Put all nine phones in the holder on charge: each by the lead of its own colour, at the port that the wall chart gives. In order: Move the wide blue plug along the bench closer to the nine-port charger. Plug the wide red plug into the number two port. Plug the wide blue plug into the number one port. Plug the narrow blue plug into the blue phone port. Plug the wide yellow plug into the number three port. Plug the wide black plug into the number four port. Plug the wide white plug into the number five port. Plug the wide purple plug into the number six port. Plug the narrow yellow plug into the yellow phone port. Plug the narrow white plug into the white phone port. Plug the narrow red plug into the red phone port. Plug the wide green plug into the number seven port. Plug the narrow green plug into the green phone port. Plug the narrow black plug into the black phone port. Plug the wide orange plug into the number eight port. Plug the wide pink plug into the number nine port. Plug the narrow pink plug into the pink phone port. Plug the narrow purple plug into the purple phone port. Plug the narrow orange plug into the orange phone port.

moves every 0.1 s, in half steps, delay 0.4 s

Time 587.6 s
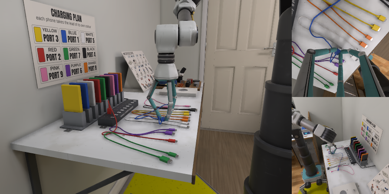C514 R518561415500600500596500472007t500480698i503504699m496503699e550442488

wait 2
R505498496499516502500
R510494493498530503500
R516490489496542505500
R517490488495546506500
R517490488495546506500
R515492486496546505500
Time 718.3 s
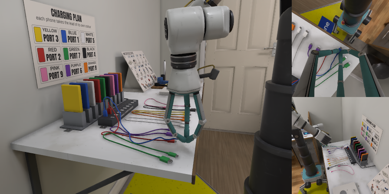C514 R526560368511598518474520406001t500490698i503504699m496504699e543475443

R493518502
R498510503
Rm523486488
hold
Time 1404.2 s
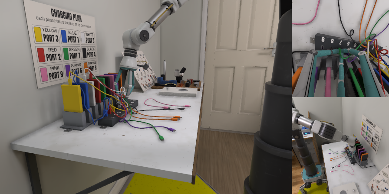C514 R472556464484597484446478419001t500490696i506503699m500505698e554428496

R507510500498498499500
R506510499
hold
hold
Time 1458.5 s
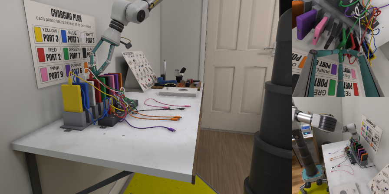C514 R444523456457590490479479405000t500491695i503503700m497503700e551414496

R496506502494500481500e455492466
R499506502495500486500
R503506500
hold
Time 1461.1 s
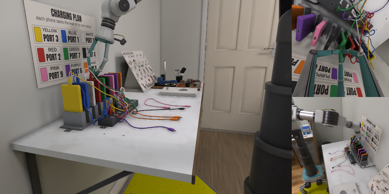C514 R443524457471595485476478405000t500492695i503504700m497503700e543410491

R506506502498500506500
R509506504499500512500
R512506504497500518500
R512506504497500518500e524510518
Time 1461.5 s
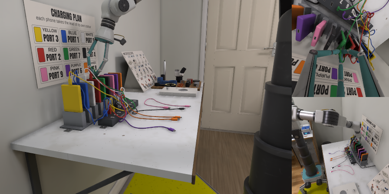C514 R443524456471595485476478405000t500492695i503504700m497503700e543410491

R509506502498500513500e513506510
R507506500
hold
R504506501499500502500
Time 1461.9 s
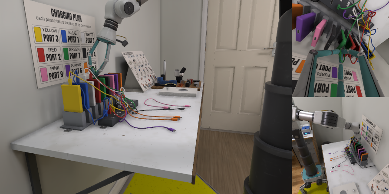C514 R444524457463591484478475406000t500492695i503504700m497503700e548411494

hold
hold
hold
R504510501
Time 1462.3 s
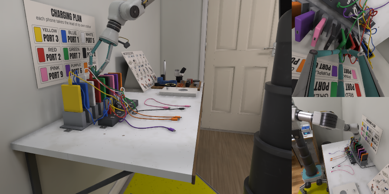C514 R444524457461591484479474406000t500492695i503504700m497503700e549411495

R506512502
R506514502
hold
hold
R504508501
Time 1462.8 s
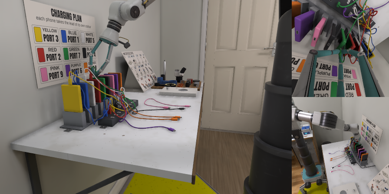C514 R444524457460590484479474406000t500492694i503504700m497504700e549411495

R503502502
R502498501
R502496501
hold
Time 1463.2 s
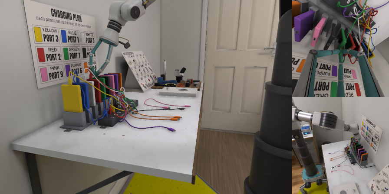C514 R444524457460590484479474406000t500492694i503504700m497504700e549412495

R500498500
R500502500
R502504501
R503506502
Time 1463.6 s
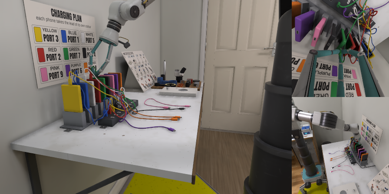C514 R444523457461591484479474406000t500492695i503503700m497503700e549411495

R503508502
hold
hold
hold
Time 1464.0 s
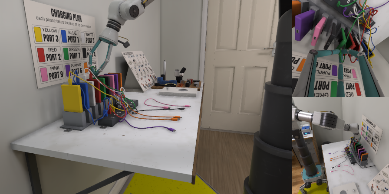C514 R443523457461590484479474406000t500492694i503503700m497503700e549411495

R504504501
R504500501
R504498501
hold
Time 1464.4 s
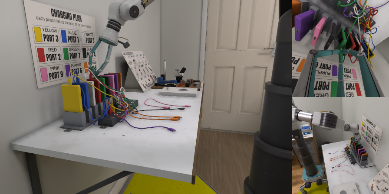C514 R443523457460590484479474406000t500492694i503504700m497503700e549411495

R504498501
hold
R504502501
R504504501
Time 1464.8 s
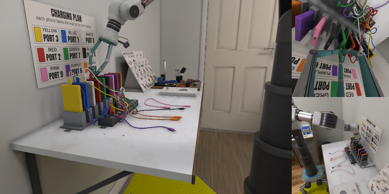C514 R444523457461590484479474406000t500492695i503503700m497503700e549411495

R504508501
R504510501
hold
hold
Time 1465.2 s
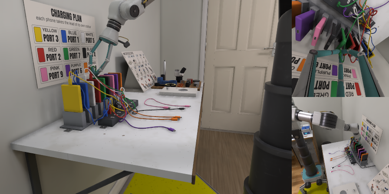C514 R444523457461590484479474406000t500492695i503503700m497503700e549411495

hold
R504504501
R504500501
hold
R504500501
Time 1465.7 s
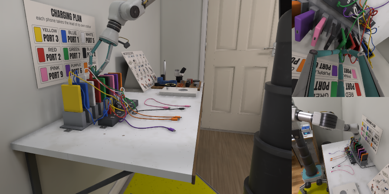C514 R444523457460590484479474406000t500492694i503504700m497503700e549412495

R506500499
hold
hold
R504504501
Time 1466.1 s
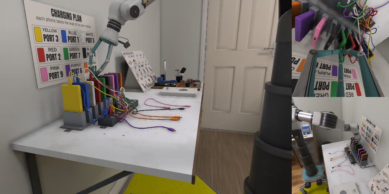C514 R444523457461590484479474406000t500492695i503503700m497503700e549411495

R504506501
R504508501
hold
hold
hold
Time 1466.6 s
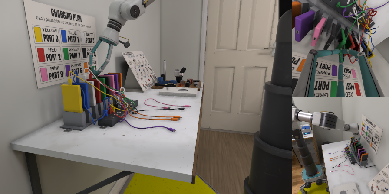C514 R444523457460590484479474406000t500492695i503504700m497503700e549411495

R504506501500492500500
R503506502500486500500
R503506502500486500500
hold
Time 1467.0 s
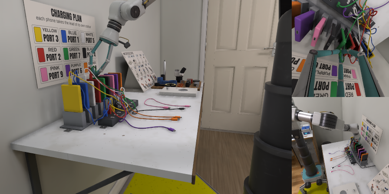C514 R444523457460590484479474406000t500492694i503504700m497503700e549412495

hold
hold
hold
R505506504500494500500
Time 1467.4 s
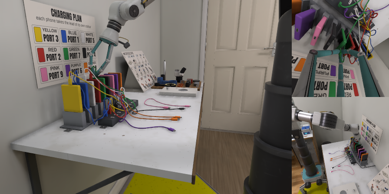C514 R444523456461590481485474405000t500492694i503504700m497503700e549411495

R505506504500486500500e487494490
hold
hold
hold
R504506501
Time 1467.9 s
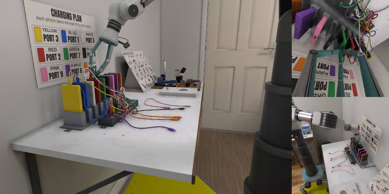C514 R444523456462590480487474404000t500492694i503504700m497503700e549411495

hold
hold
R504506498498510499500e497518498
R504506498498520499500e506526502
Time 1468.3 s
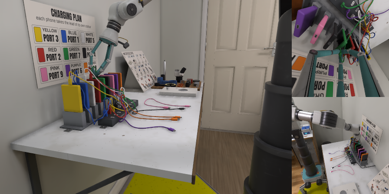C514 R444523457462590479492474404000t500492694i503504700m497503700e548410495

R506506499500520500500
hold
hold
hold
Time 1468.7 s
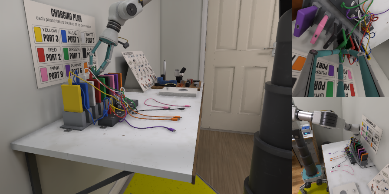C514 R444523456462590480487473405000t500492694i503504700m497503700e549412495

hold
R503508502496498495500
R504510505495496494500
R504514505493494492500
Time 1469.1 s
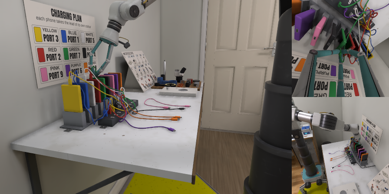C514 R444523456461590482482474405000t500492694i503504700m497503700e550413496

R505514506492492494500
R508516506493498500500
R509514504496508505500
R512516501503516510500
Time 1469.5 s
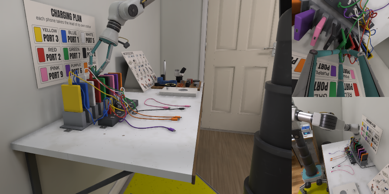C514 R444524457463591480483472405000t500492694i503504700m497504700e549413495

R514514495510518510500
R509512492512516504500
R505512494512512497500
R503512500504504491500
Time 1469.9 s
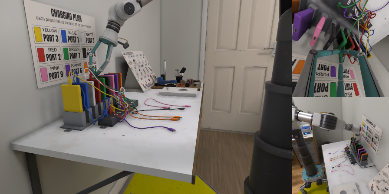C514 R444524457461589478482469407000t500492694i503504700m497504700e551413496

R503512502497494490500e473488482
R504512505492490494500e478488486
Re489496492
R506512505496496499500
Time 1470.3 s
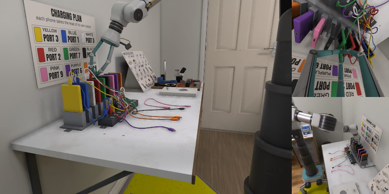C514 R444524456459590487475475406000t500492694i503504700m497504700e550414496

hold
hold
hold
R506514502500496497500
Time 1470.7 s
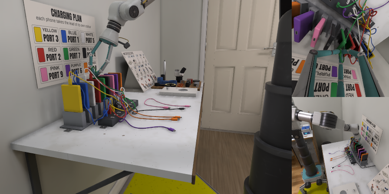C514 R444524457461590482479472406000t500492694i503504700m497504700e549412495

R506516502498494496500
R506520505496492495500
R508522506495492496500
R509522504496498499500
